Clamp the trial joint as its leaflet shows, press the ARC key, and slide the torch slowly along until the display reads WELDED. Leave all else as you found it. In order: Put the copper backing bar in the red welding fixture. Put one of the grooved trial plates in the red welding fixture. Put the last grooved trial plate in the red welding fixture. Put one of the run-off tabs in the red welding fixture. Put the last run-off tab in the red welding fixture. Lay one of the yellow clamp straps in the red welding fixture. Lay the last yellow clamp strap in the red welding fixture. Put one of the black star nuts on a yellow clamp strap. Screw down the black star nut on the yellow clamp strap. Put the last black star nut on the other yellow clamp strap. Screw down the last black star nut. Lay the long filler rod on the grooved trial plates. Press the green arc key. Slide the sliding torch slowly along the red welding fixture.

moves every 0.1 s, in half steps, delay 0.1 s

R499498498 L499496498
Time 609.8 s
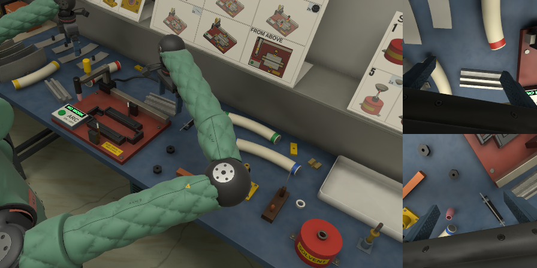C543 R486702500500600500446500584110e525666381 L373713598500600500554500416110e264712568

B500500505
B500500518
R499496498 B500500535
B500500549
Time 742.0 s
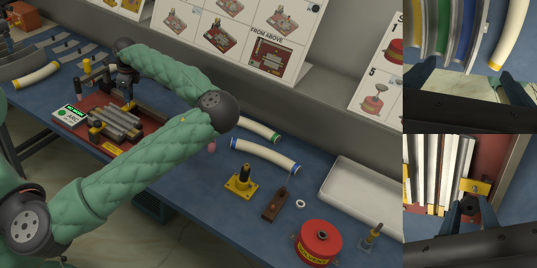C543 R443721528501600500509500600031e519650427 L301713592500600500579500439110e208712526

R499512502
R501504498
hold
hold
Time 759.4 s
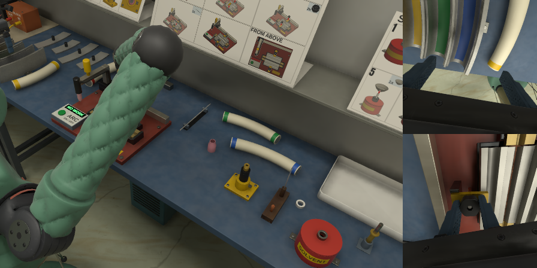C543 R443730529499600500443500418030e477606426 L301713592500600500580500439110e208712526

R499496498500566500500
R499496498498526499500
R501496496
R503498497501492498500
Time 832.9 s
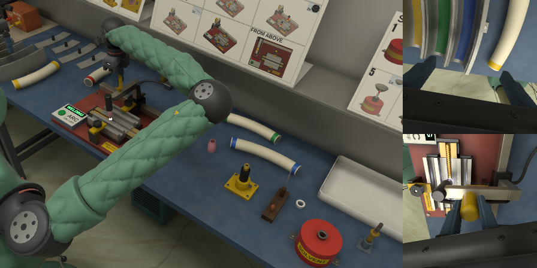C543 R436704527500600500533500594027e515644428 L301713592500600500580500439110e208712526

R505498495
R505498495
R505498495
R505498495
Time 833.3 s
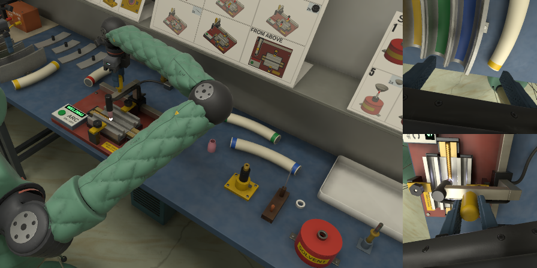C543 R436704527500600500533500594027e515644427 L301713592500600500580500439110e208712526

R505498495
R505498495
R505498495
hold
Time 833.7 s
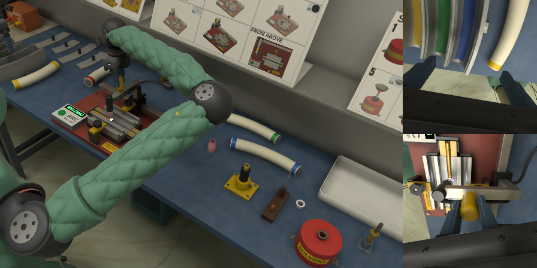C543 R436704526500600500533500594027e516644427 L301713592500600500579500439110e208712526

R505498495
hold
R505498495
R505498495
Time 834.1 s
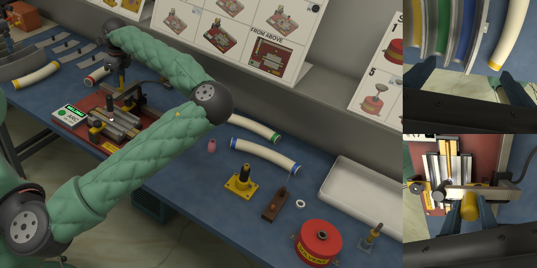C543 R437704526500600500533500594027e516644427 L301713592500600500580500439110e208712526

R505498495
R505498495
hold
R505498495
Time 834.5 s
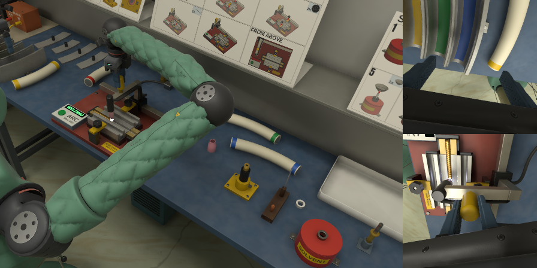C543 R437704526500600500533500594028e516644426 L301713592500600500579500439110e208712526

hold
R505498495
hold
R505498495
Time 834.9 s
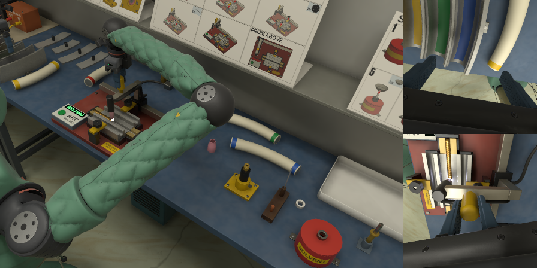C543 R438704526500600500533500594028e516644426 L301713592500600500579500439110e208712526

hold
R503498495
R503498495
R505498495
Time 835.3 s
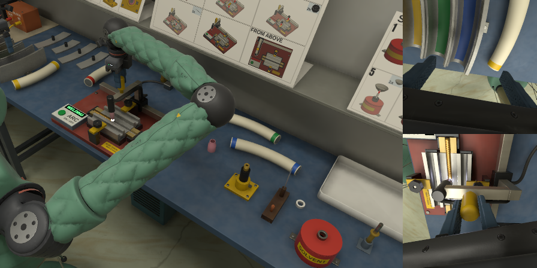C543 R438704525500600500533500594027e517644425 L301713592500600500579500439110e208712526

hold
R505498495
hold
R503498495
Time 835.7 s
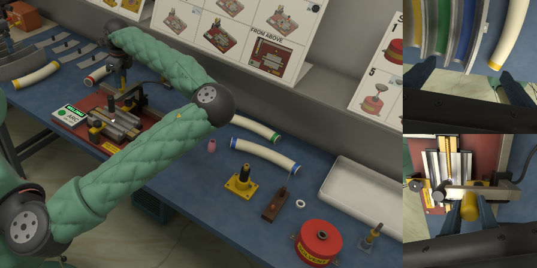C543 R438704525500600500533500594028e517645425 L301713592500600500579500439110e208712526

R503498495
R505498495
hold
R505498495
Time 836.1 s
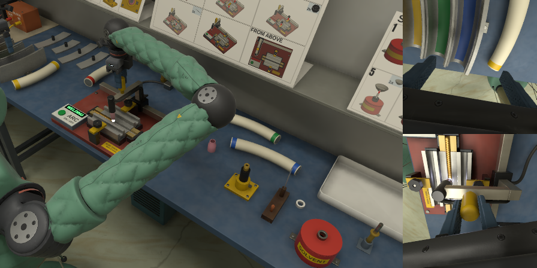C543 R439704525500600500533500594027e517645425 L301713592500600500579500439110e208712526

hold
R505498495
hold
R505498495
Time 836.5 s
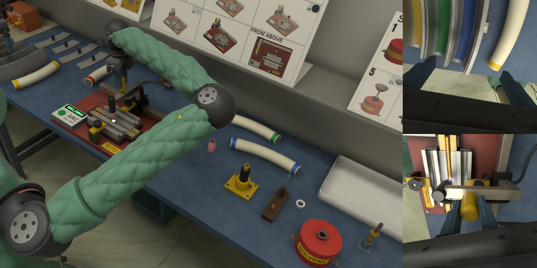C543 R439704525500600500533500594027e517645424 L301713592500600500580500439110e208712526

R505498495
hold
R505498495
hold
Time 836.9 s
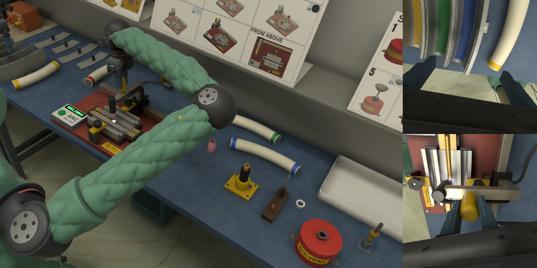C543 R439704524500600500533500594027e518645424 L301713592500600500579500439110e208712526

R505498495
R505498495
R505498495
R505498495
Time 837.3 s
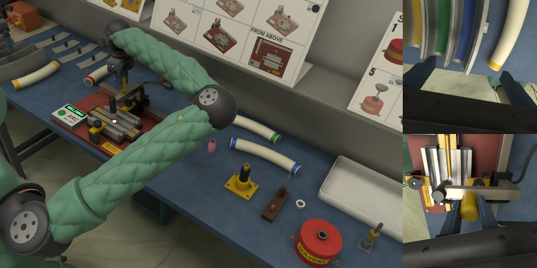C543 R440704524500600500533500594027e518645424 L301713592500600500579500439110e208712526

hold
R505498495
hold
R505498495
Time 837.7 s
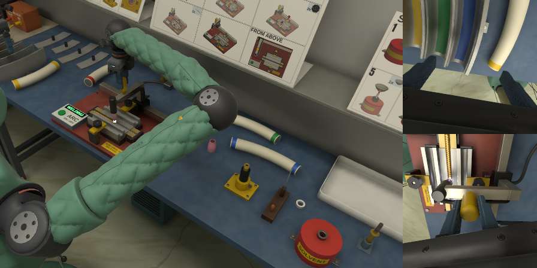C543 R440704524500600500533500594027e518645423 L301713592500600500579500439110e208712526

hold
R505498495
hold
R505498495
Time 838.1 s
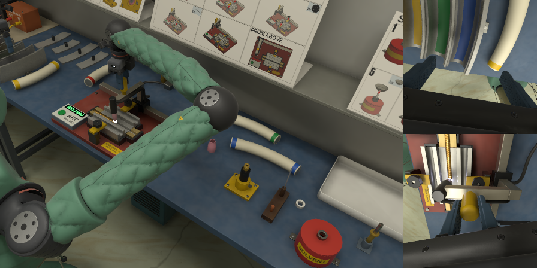C543 R441704523500600500533500594027e518645423 L301713592500600500580500439110e208712526

hold
R503498495
R503498495
R503498495
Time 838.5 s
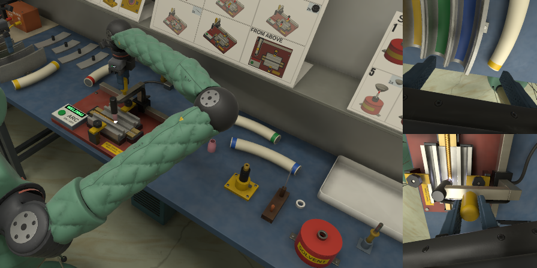C543 R441704523500600500533500594027e519645423 L301713592500600500579500439110e208712526

R503498495
R505498495
hold
R503498495
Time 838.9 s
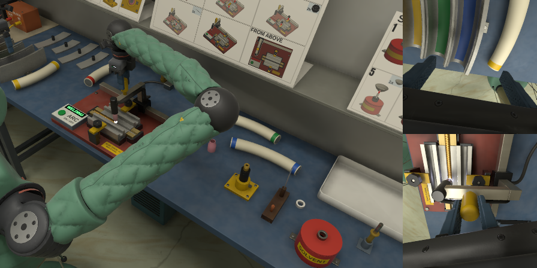C543 R441704523500600500533500594027e519645422 L301713592500600500579500439110e208712526

R503498495
R503498495e495496505
R503498495e494498507
hold
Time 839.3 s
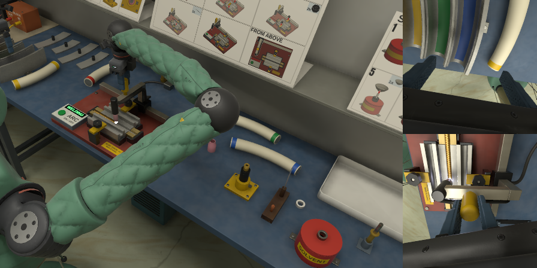C543 R442704523500600500533500594028e519645421 L301713592500600500579500439110e208712526

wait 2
R503498495
hold
R505498495
hold
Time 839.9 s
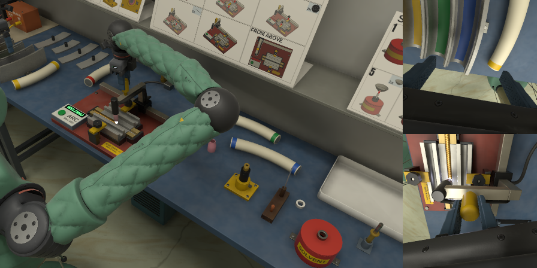C543 R442704522500600500533500594027e519645421 L301713592500600500579500439110e208712526

R505498495
hold
R505498495
hold
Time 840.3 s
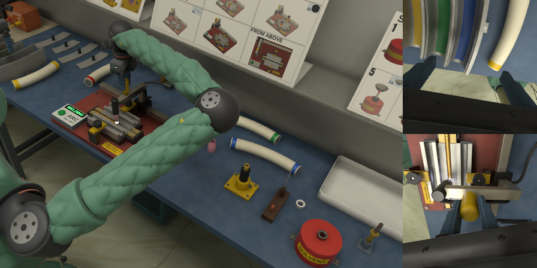C543 R443704522500600500533500594027e519645421 L301713592500600500580500439110e209712526

R505498495
R505498495
R505498495
R505498495
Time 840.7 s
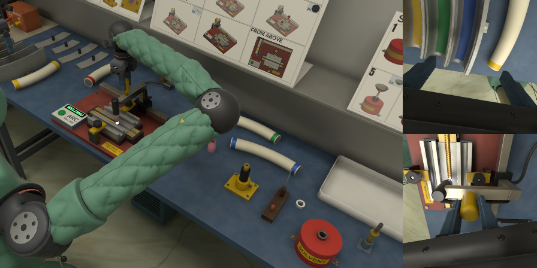C543 R443704522500600500533500594027e519645420 L301713592500600500580500439110e209712526

R505498495
R505498495
R505498495
hold
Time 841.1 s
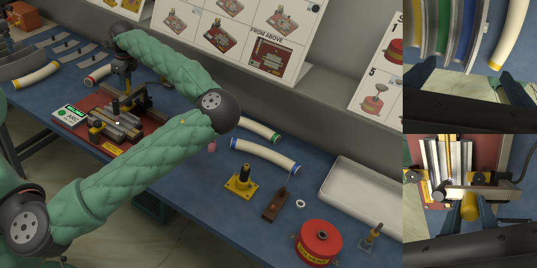C543 R443704522500600500533500594027e520645420 L301713592500600500580500439110e209712526

R505498495
hold
R505498495
R505498495
